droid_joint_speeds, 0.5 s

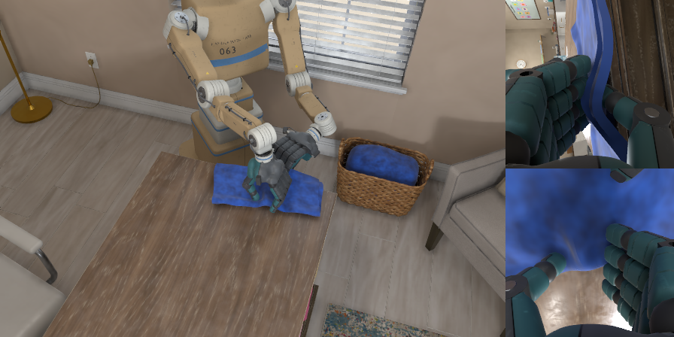R joints 76 15 33 17 -94 -37, 780 -206 817, 16 2 -99, 70 70 13, 51, tips 0 -46 180, 43 31 183, 14 31 183, -14 31 183, -43 31 183. L joints 41 0 69 71 -67 -69, 675 -106 819, 27 -93 -25, -7 24 -97, 3, tips 0 20 180, 43 -9 184, 14 -9 184, -14 -9 184, -43 -9 184. Torso joints 367. Camera 1728 -751 2145, -61 31 -73, 45 89 0

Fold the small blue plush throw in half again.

[0.01, 0.02, -0.04, 0.05, 0.02, -0.02, 0.77, 0.000, 0.006, -0.001, 0.000, -0.014, 0.000, 0.000, -0.014, 0.000, 0.000, -0.014, 0.000, 0.000, -0.014, 0.000, 0.01, 0.00, 0.02, -0.01, -0.01, 0.03, 1.00, 0.000, 0.000, 0.000, 0.000, 0.000, 0.000, 0.000, 0.000, 0.000, 0.000, 0.000, 0.000, 0.000, 0.000, 0.000, 0.000]
